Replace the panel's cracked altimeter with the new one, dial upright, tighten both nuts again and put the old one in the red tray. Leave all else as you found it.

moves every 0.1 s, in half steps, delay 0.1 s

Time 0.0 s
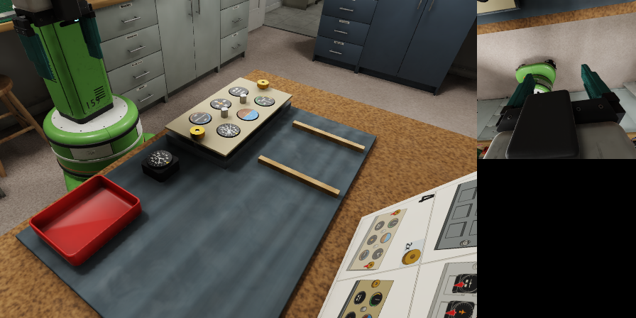C541 R426561379500600500450500413094e369523439

hold
R511500498e500492490
R527500497e498478475
R546500494500502500500e502462456
R563498489e509452439
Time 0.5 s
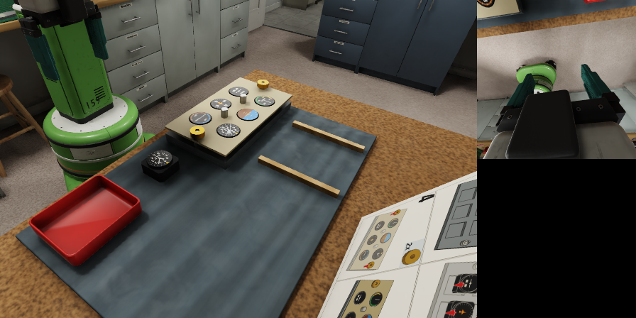C541 R430561378500600500450500413094e369521436

R576500487500502500500e521450431
R580500486500504500500e536470435
R579498488e551492446
R581498488500502498500e554494451
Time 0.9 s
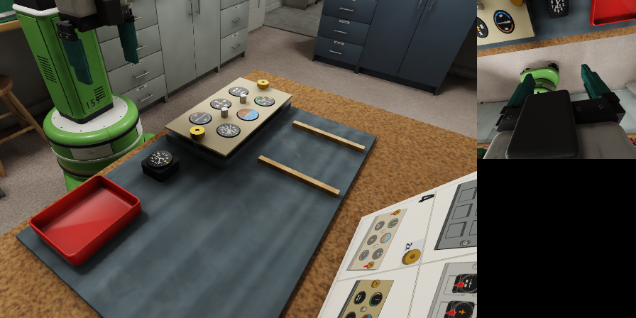C541 R446562376499600500448500415094e373512422

R579500488500502498500e551474444
R579500488498502500500e552474447
R579498488498502500500e561490456
R580498486500504498500e566500463
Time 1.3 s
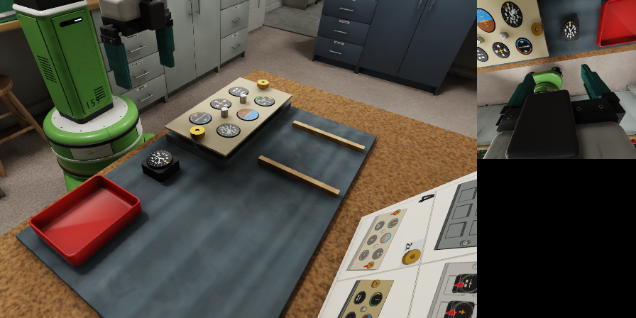C541 R464561373499600500447500415094e385508411

R578500486e567500466
R577502488500502500500e569498470
R567500490498502500500e562496475
R552500493
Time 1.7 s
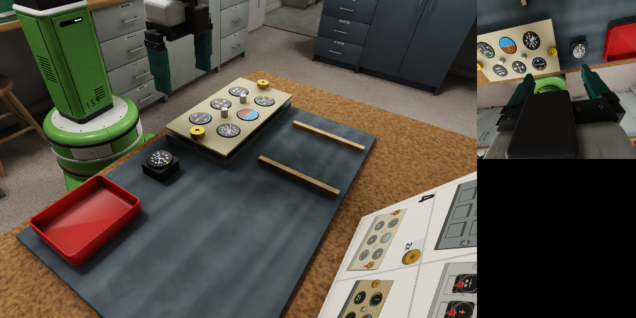C541 R480562370499600501445500417094e400508403

R532498494
hold
hold
hold
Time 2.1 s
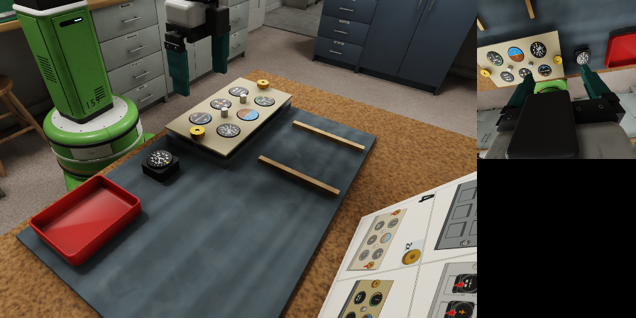C541 R486561369500600500444500417094e406507400

R500504502
R500516502e500518500
R500532500e500534498
R500546500e502546500
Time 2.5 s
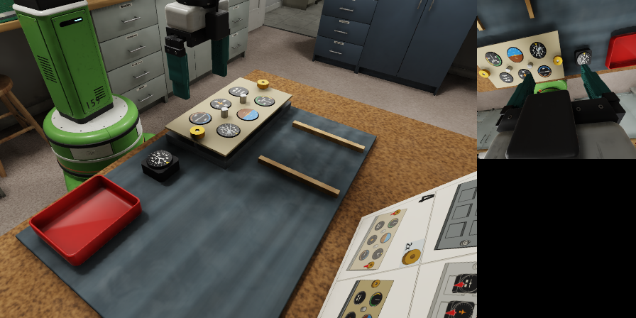C541 R486564369500600500445500417094e406509401

R500552500e502548502
R500552500e502546502
R500542500e500542500
R500536500e500540500
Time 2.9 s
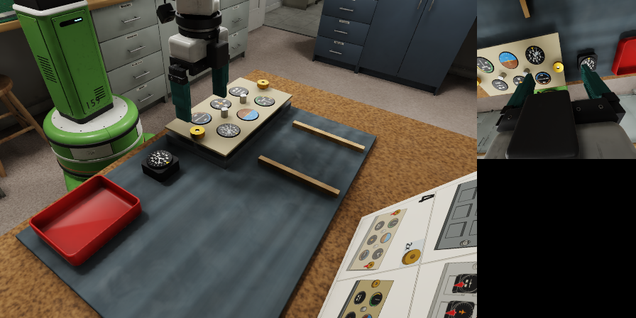C541 R486575369500600500445500417094e406519401

R500536500e500540500
R500540500e500540500
R500534500e500538498
R500522500e499528496
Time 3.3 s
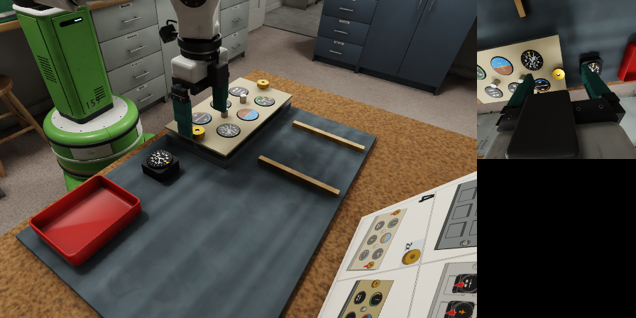C541 R486584369500600500445500417094e406527401

hold
hold
hold
hold
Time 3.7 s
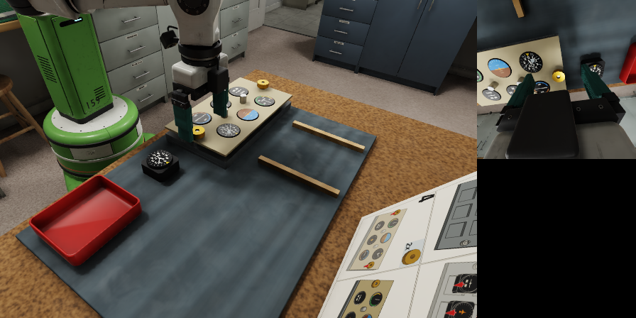C541 R486585369500600500445500417094e406531400

hold
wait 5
R498502502500504500460
R495508503500508500460
R493514505500512500460
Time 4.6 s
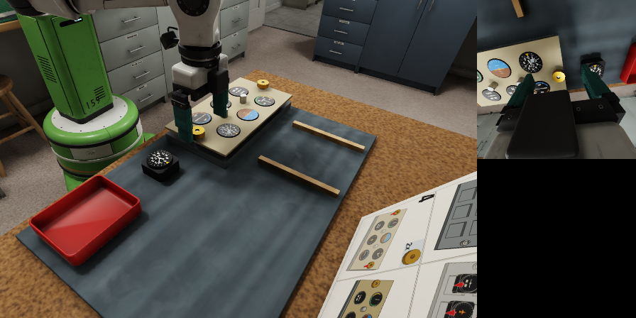C541 R486585369500600500444500417094e406531400

R493516505500516500500
R491516504500518500460
R491518504500518500465
R491518504500516500500
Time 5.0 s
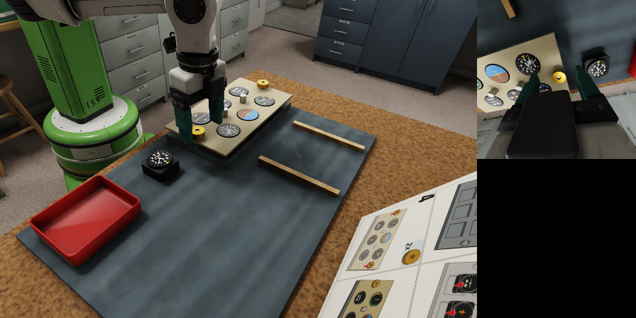C541 R484589370500600500435500424068e405534402

R493518505500516502500
R495514503500514502500
R495510503500510500500
R496506501
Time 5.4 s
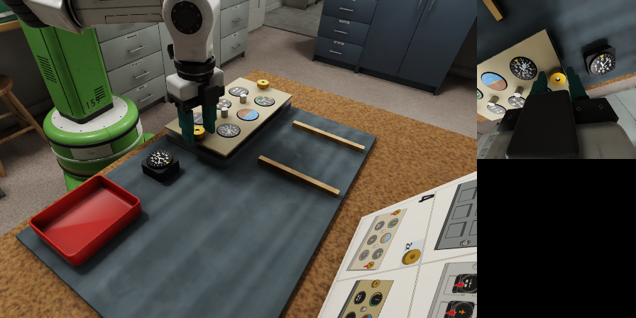C541 R483593371499600500426500432042e405538404

hold
hold
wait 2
R498498502
R498496502
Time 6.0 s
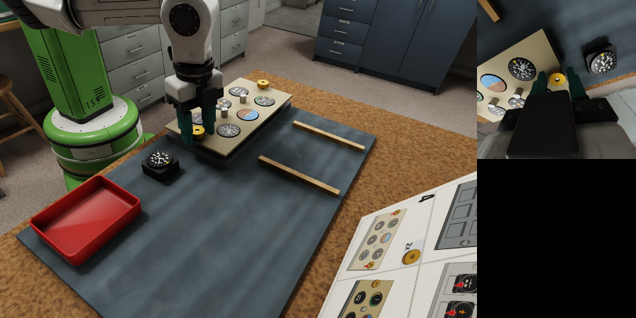C541 R483593371500600500425500434042e404538405

hold
R498498500
hold
hold
R500500500500500500493
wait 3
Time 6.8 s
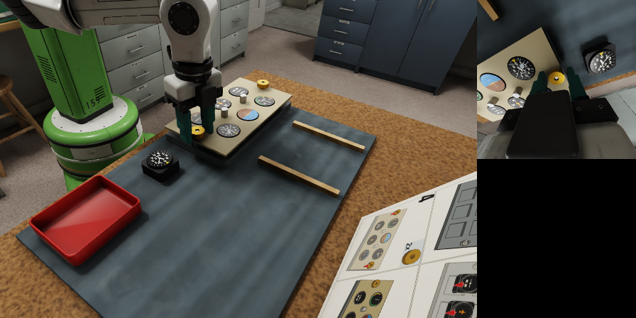C541 R482593371499600500425500434042e404538405

hold
R500498500500500500493
hold
R500498500500500500493
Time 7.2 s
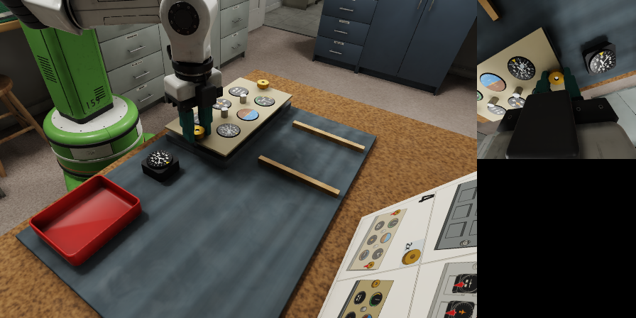C541 R482593371499600500425500434030e404538405

hold
R500500500
hold
R500500500500500500493
R500500500500500500504
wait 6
R500500500500492500490
R500500500500480500500
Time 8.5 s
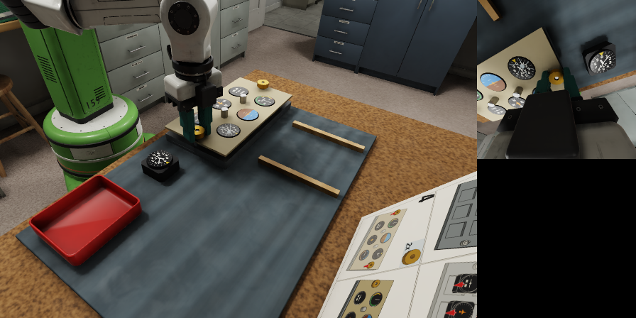C541 R482593371499600500425500433028e404538405

R500498500500466500500e496480491
R500500500500456500500
R500500500500454500500
R500500500500454500500
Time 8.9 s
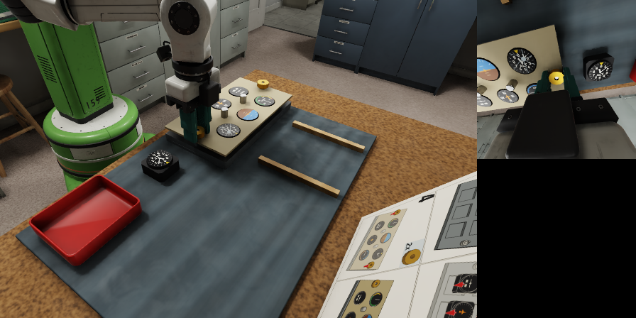C541 R482593371499600500445500416028e403535404

R500500500500454500500
R500500500500454500500
R500500500500452500500
R500500502500452500500e498478489
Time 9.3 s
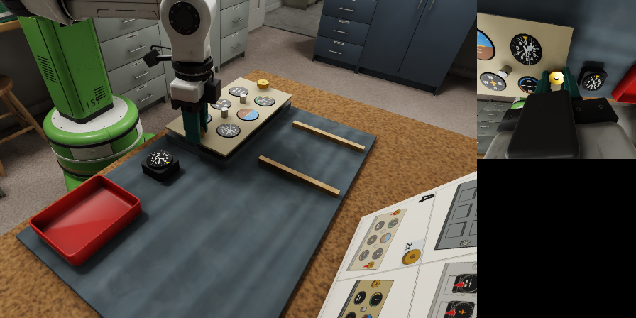C541 R482593371499600500477500403028e402532402

R500500502500454500500
R500500502500456500500
R500500502500464500500
R500500502500474500500
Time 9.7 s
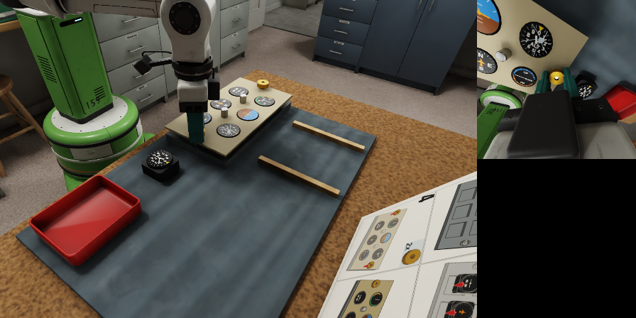C541 R482593371499600500511500401028e402528400

R500500502500486500500
hold
hold
R500500502500500500500
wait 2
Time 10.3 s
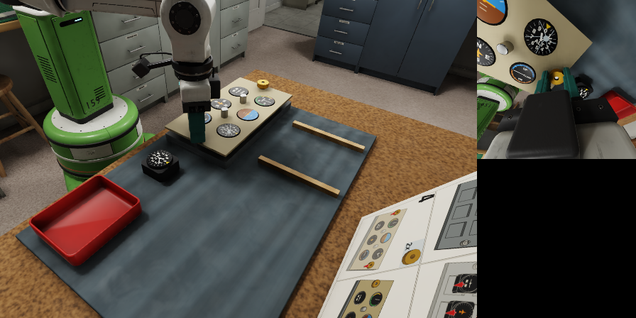C541 R482593371500600500520500402028e402527400

R500500502500494500500
R500500502500484500500
R500500502500474500500
R500500502500468500500
